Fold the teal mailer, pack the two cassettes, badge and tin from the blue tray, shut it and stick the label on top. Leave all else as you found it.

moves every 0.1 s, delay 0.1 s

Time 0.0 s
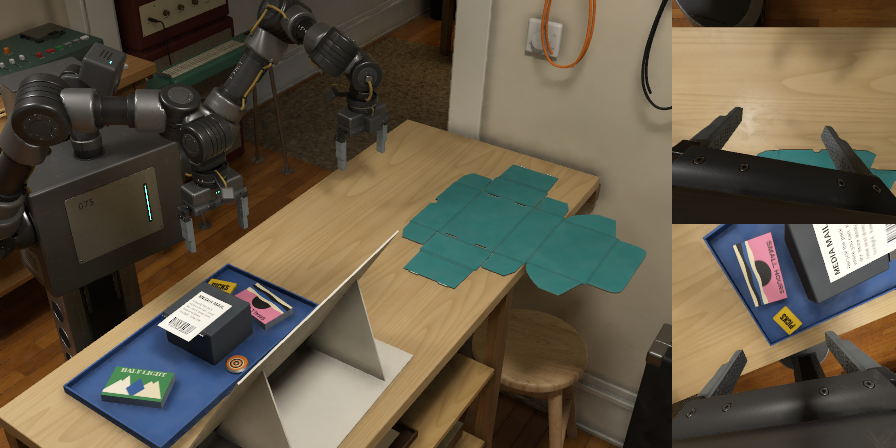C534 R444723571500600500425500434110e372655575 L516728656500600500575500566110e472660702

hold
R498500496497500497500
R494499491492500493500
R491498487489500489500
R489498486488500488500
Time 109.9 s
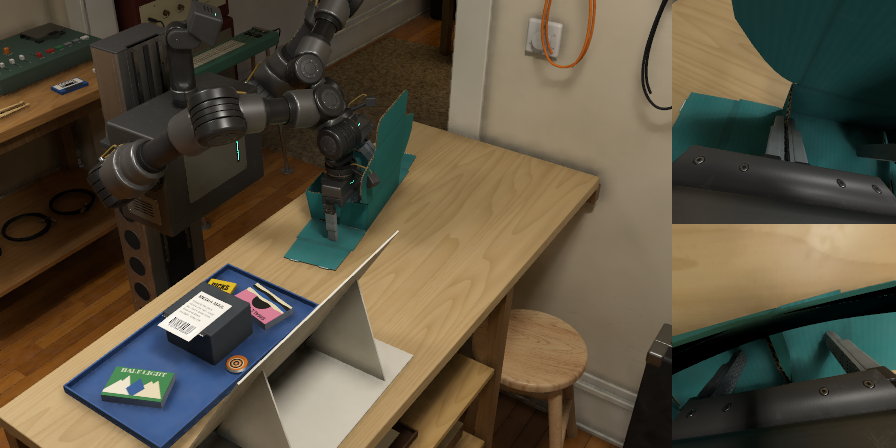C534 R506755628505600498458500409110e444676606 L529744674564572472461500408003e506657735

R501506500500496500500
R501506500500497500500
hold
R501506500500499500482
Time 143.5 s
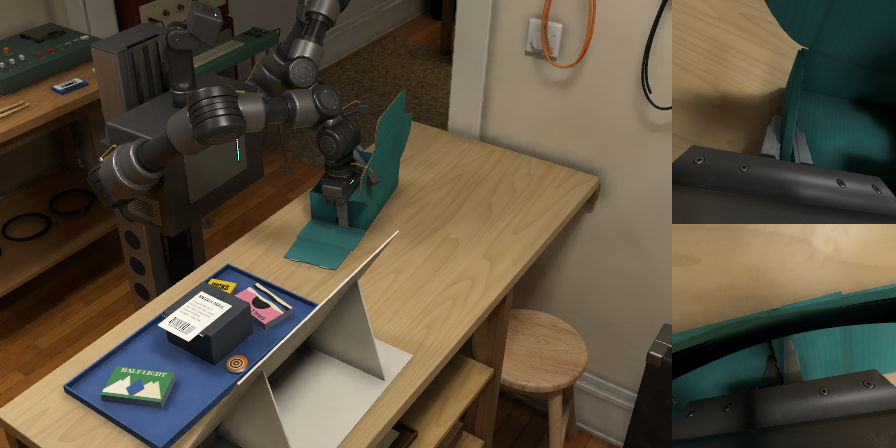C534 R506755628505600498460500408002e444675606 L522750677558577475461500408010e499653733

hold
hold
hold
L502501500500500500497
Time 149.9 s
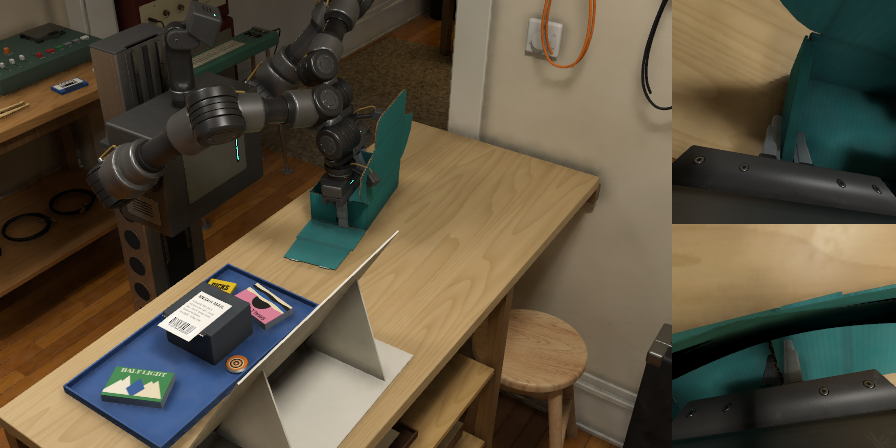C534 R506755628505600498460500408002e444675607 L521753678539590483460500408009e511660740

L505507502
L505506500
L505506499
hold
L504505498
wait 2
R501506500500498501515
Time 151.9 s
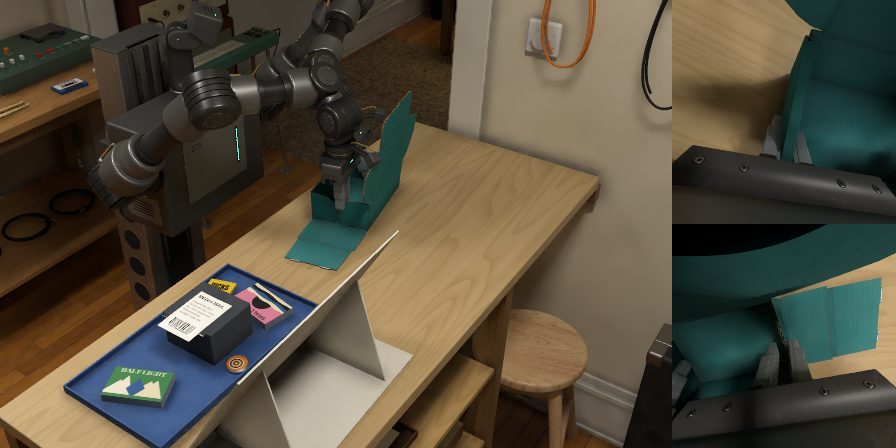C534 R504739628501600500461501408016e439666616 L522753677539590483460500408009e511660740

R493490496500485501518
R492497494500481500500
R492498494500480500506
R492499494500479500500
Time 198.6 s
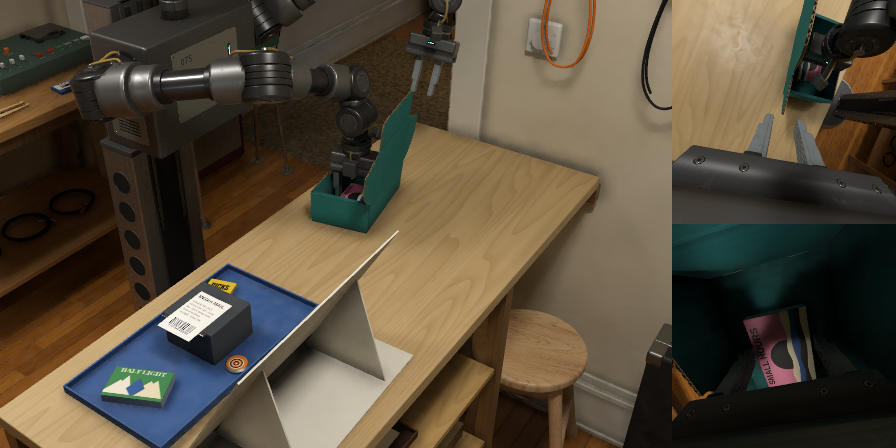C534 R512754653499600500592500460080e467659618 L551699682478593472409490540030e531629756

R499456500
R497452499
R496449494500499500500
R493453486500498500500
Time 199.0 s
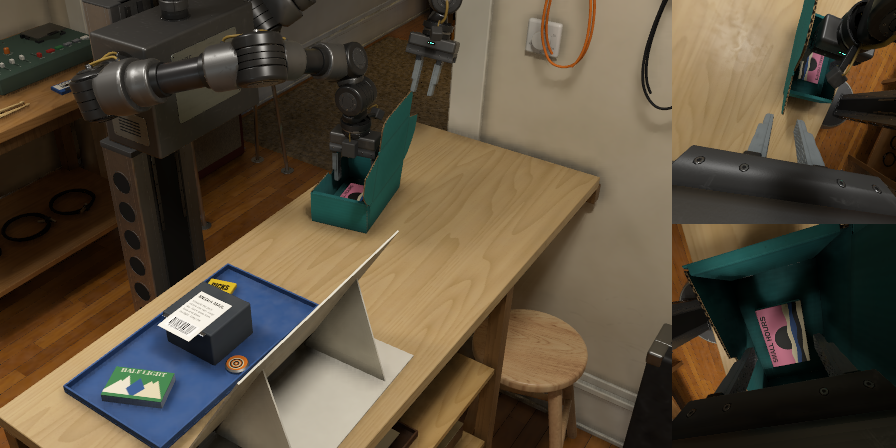C534 R512736652500600500592500460080e463646618 L551699682478593472409490540030e531629756

R486467472500496500500
R480483458500494500500e479480461
R477494451500492501500
R477497449500492501500
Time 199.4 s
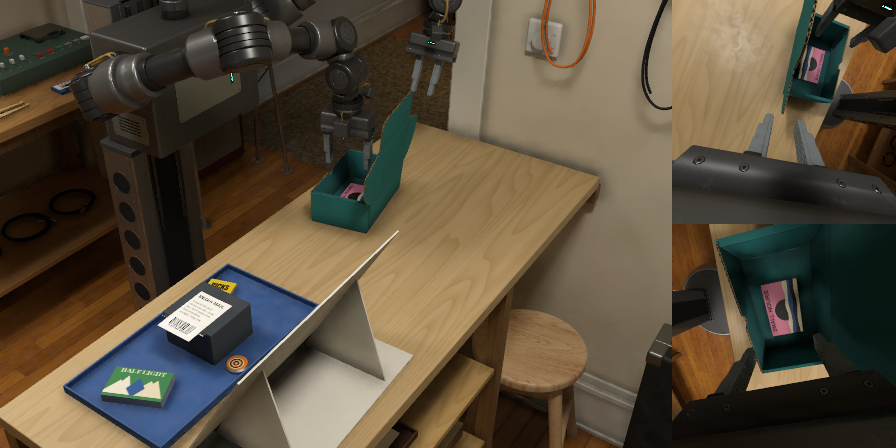C534 R505725640500600499594499466080e454637604 L551699682478593472409490540030e531629757

R477499451500491501500
R476500451500490500500
R475500453500489500500
R474500453500488500500e469494465
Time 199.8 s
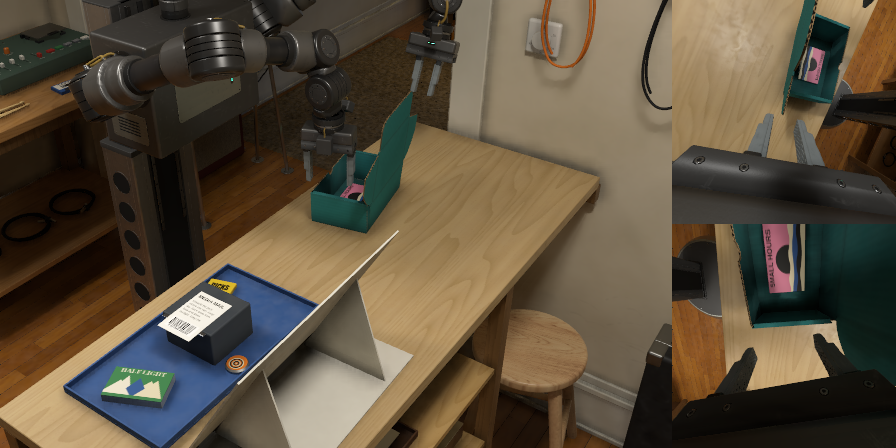C534 R495724621500600500598500479080e443636587 L551699682478593472409490540030e531629757

R473499453500487500500
R472498453500485501504
R472499453500484501500
R471500453500483500500
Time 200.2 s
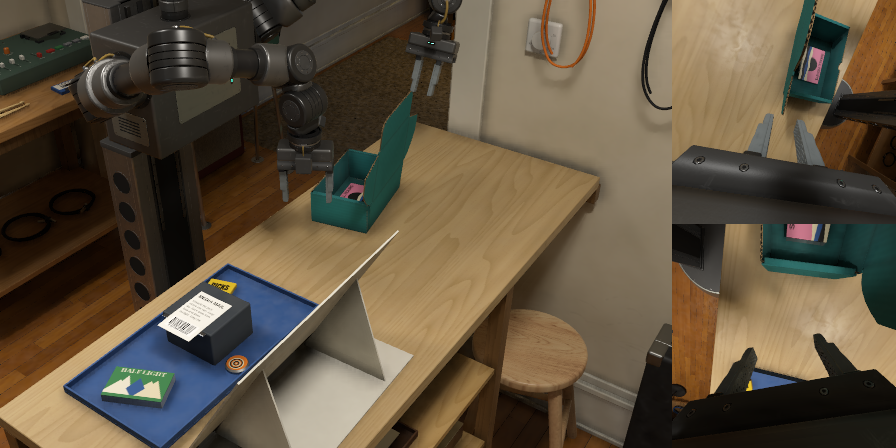C534 R483724602500600500600500499080e429634575 L551699682478593472409490540030e531629756

R472501454500482500497e464497475
R472500453499482500500
R472499453499482500500
R472499453500482500500
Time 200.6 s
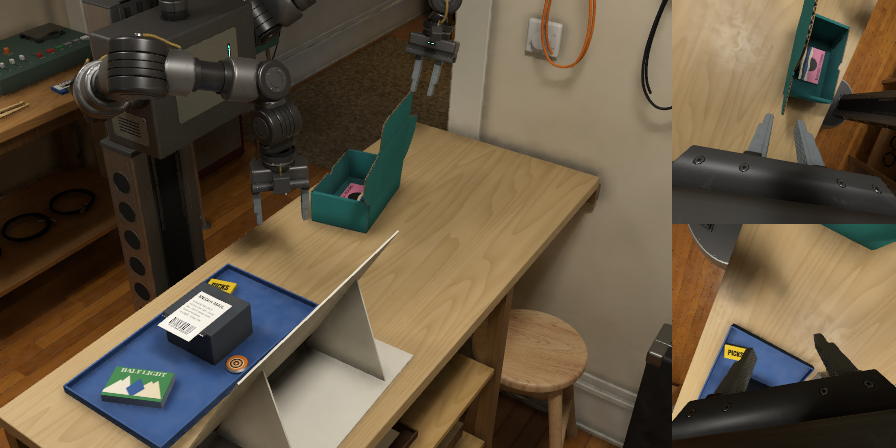C534 R471724583500600500597500524081e413634565 L551699682478593472409490540030e531629756

R473500454500482501500
R472500453500482501500e468500487
R471499453499482500500
R471499454499482500505
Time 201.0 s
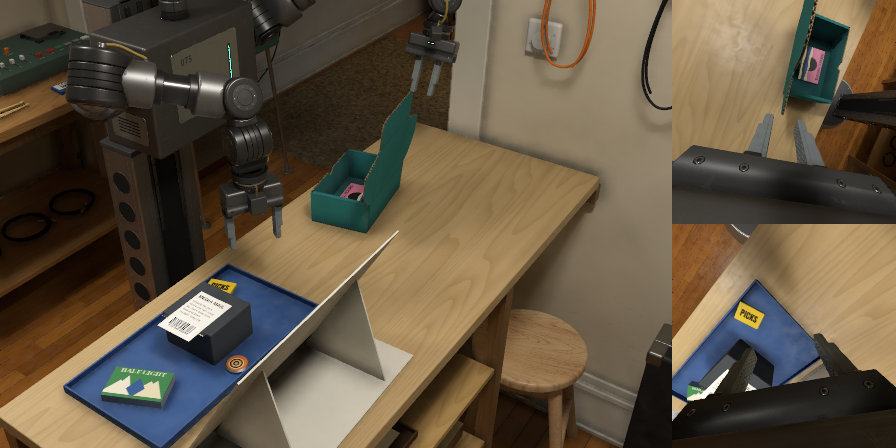C534 R459724565500600500588500547081e398634559 L551699682478593472409490540030e531629756

R471499455500482500500e470510486
R471499454500482500500
R471500454499482500497
R472500454499482500500
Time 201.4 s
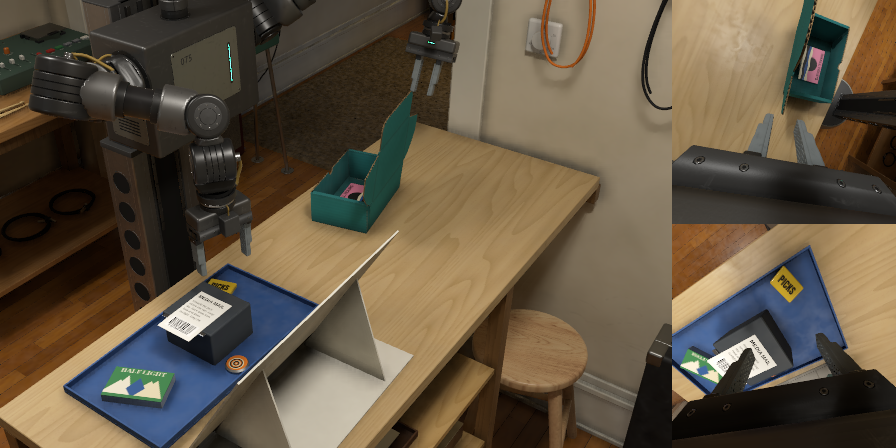C534 R446724547500600500573499568086e386638555 L551699682478593472409490540030e531628757

R473499454500482500500
R472499454500482501500
R472499453499481501500
R473500453499481500500e491508496
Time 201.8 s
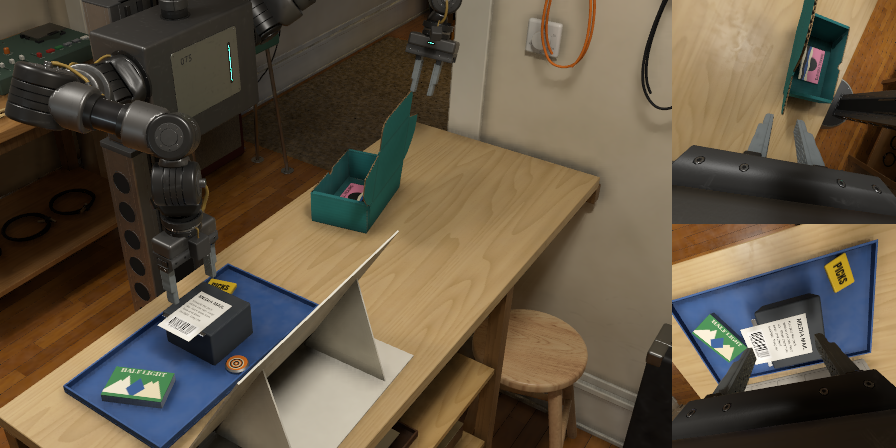C534 R434724528500600501554499584083e380640554 L551699682478593472409490540030e531628757

R472500453499482500500
R470501455499482500504
R471504456499483500500
R476509462500485500500
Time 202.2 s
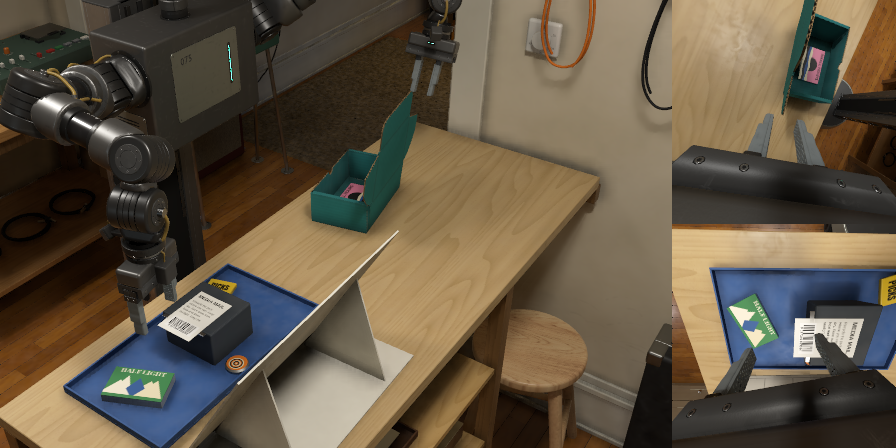C534 R422724510500600500531500595085e378643552 L551699682478593472409490540030e531628757

R484518473500489501500
R492526485499494501500e502522493
R498527494
R500522498
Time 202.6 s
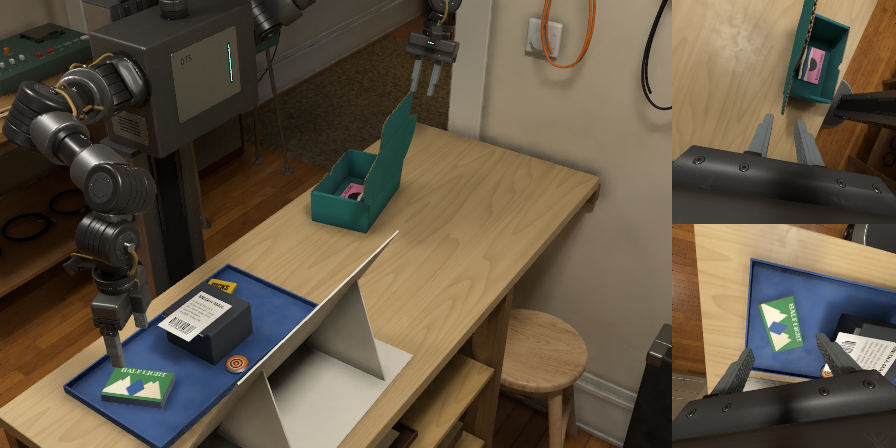C534 R415732501500600500518500598087e380651550 L551699682478593472409490540030e531629757

R500512500500500500503
hold
hold
R501500500500500500494
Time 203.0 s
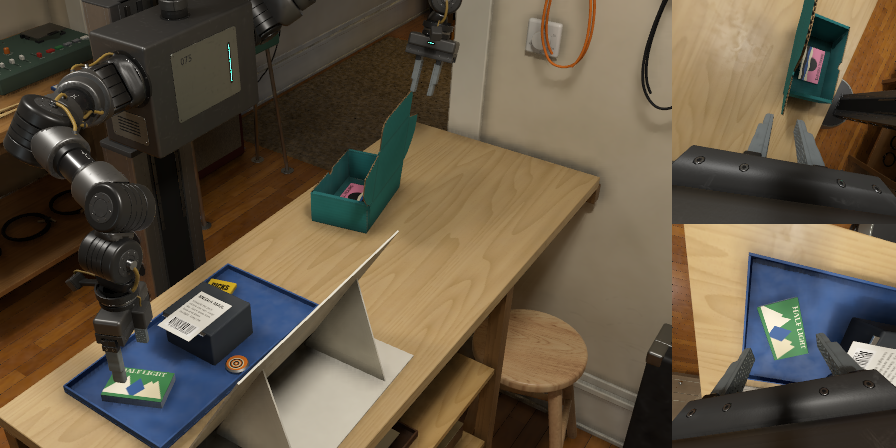C534 R415736500499600500518500598090e380653549 L551699682478593472409490540030e531628757

R500500500
hold
hold
hold
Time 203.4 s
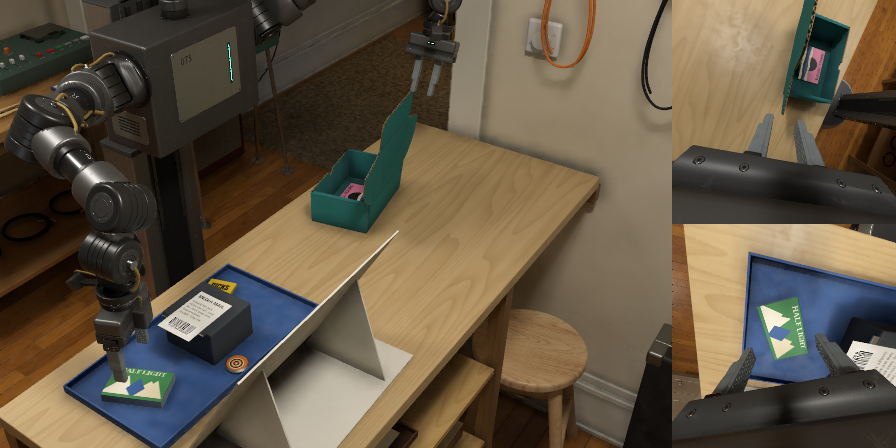C534 R415736500499600500518500598084e380653549 L551699682478593472409490540030e531628757

R500506500
R500514500e496512497
R499520500
R499523500
R499523500e495518497
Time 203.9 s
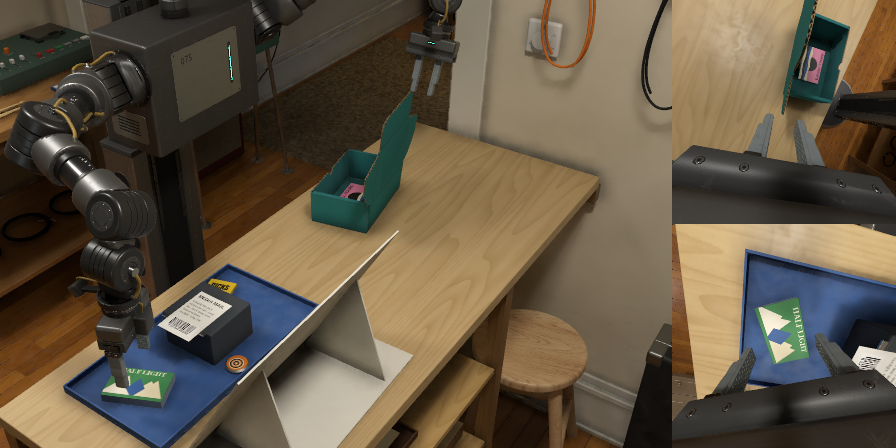C534 R415742500499600500518500598084e380658548 L551699682478593472409490540030e531628757

R499521501499500499503
R499517501
R500514500500500500500
R500512500500500500496
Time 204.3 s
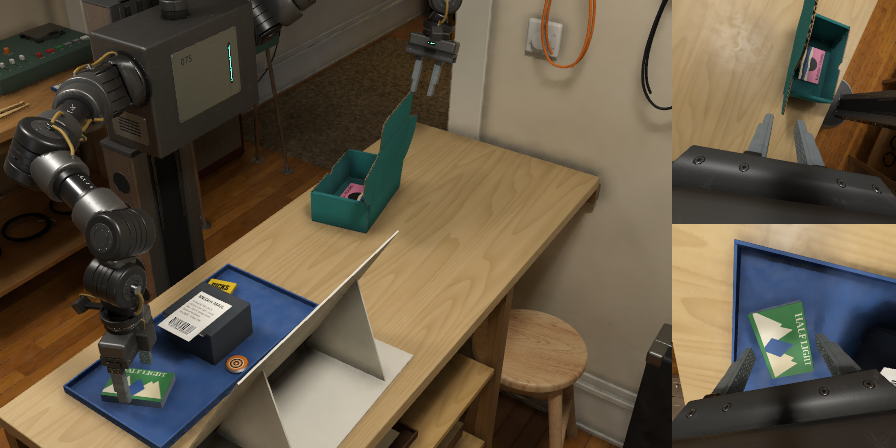C534 R415750501500600500518500598087e379663547 L551699682478593472409490540030e531629757

R501510500
R500506501
hold
hold
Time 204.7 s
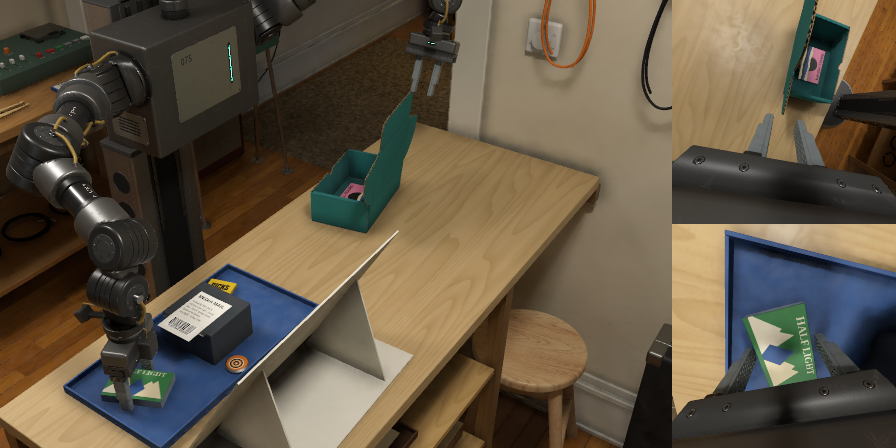C534 R415754501500600500518500598083e379665547 L551699682478593472409490540030e531629757

hold
hold
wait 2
R500500500500500500497
hold
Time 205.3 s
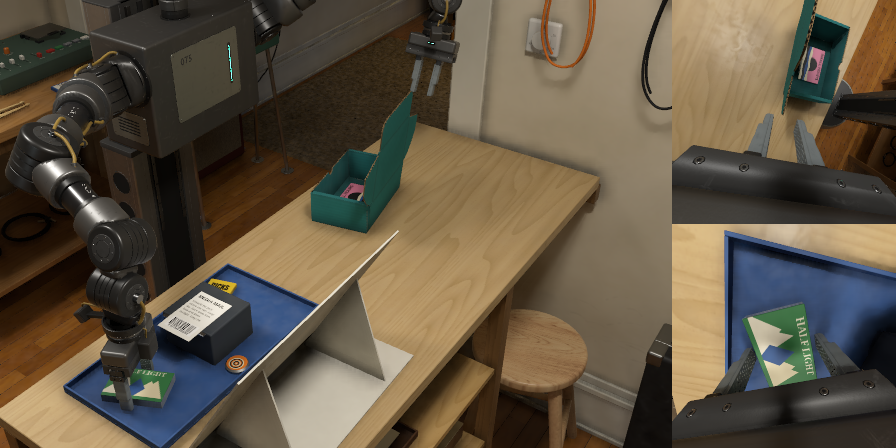C534 R415754501500600500518500598083e378665547 L551699682478593472409490540030e531629757

hold
R500500500500500500497
hold
R500500500500500500497
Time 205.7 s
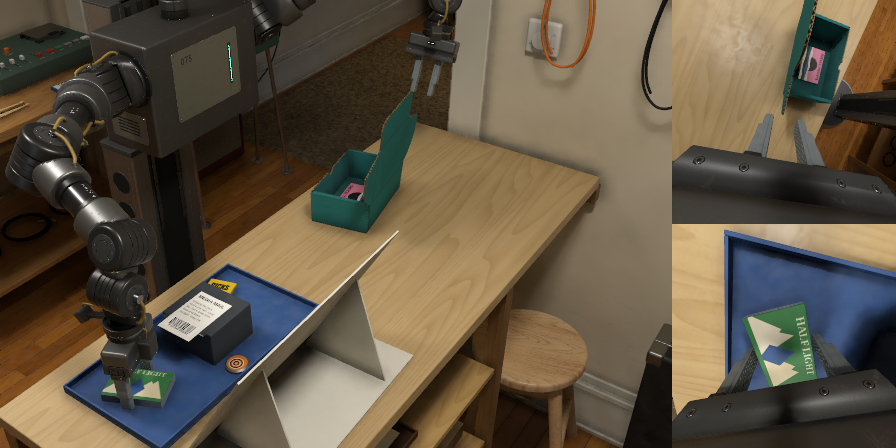C534 R415754501500600500518500598077e379665547 L551699682478593472409490540030e531629757

hold
R500499500500500500497
hold
R500500500500500500497
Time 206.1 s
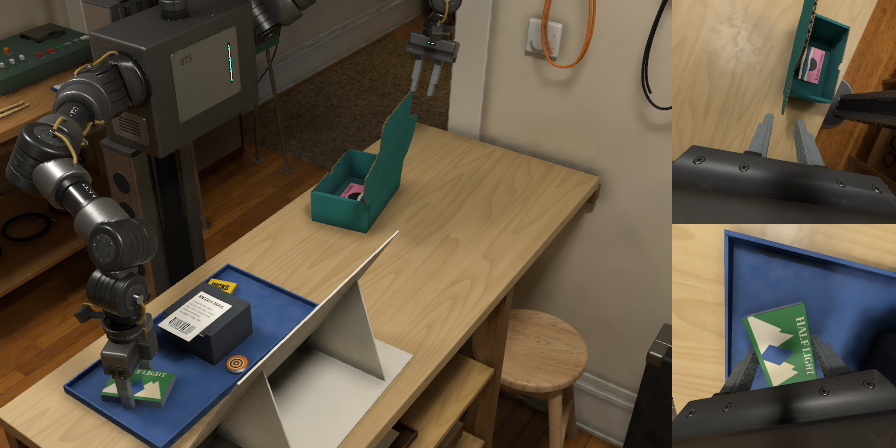C534 R415754501500600500518500598070e379665547 L551699682478593472409490540030e531629757

hold
R500500500500500500497
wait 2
R499487500
R499472499
R500459500
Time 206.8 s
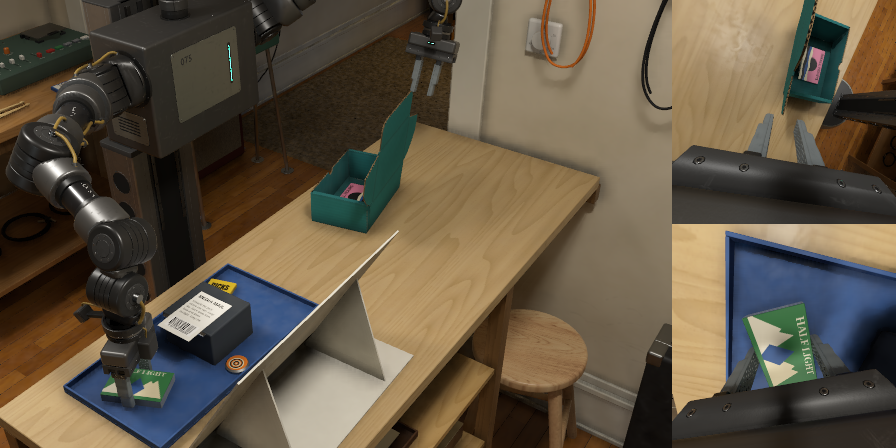C534 R415751500500600500518500598070e378662547 L551699682478593472409490540030e531629757

R500454501
R501450502
R503452505500502500500
R510464518500507500500
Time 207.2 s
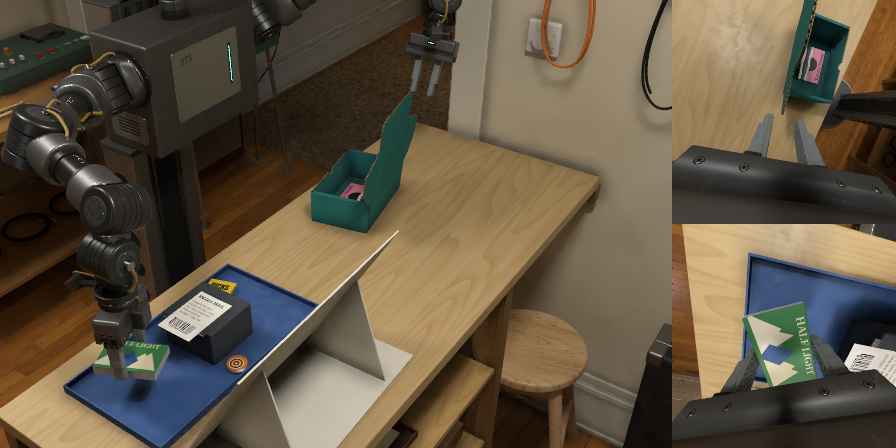C534 R415732501500600499518500598070e378653549 L551699682478593472409490540030e531629757

R518479532500513501500
R524490541501516501500
R527495543501516500500e500487505
R528499544500517500500e503488505
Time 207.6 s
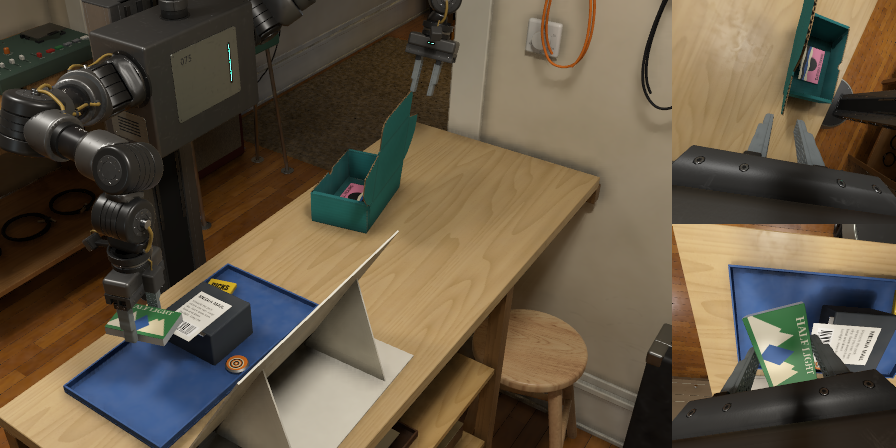C534 R423724513500600500535501594070e376648551 L551699682478593472409490540030e531629756

R528501545500517500500
R528501545501517499500e510489504
R527502546501517499500
R527501546501518500500
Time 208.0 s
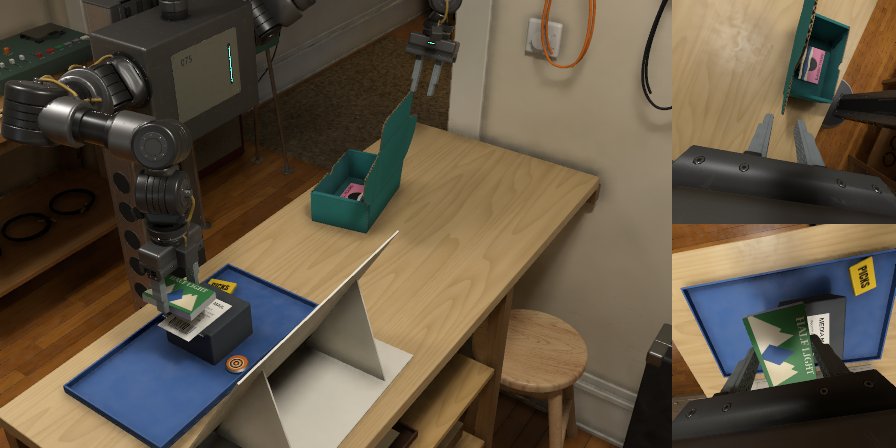C534 R435724530500600499556501583070e380643552 L551699682478593472409490540030e531628756

R527501546501517500500
R529500545501517500500e524495505
R529500544500517500500
R528500544500517500500e529487512
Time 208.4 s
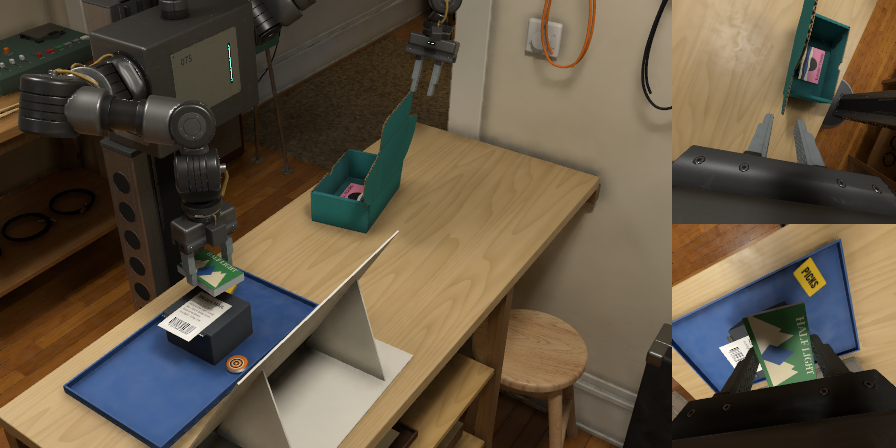C534 R447724548499600499575501566070e389642554 L551699682478593472409490540030e531628756

R527500545501517499500
R526499545501517499500e530490513
R527499546501517500500
R527500545500517500500
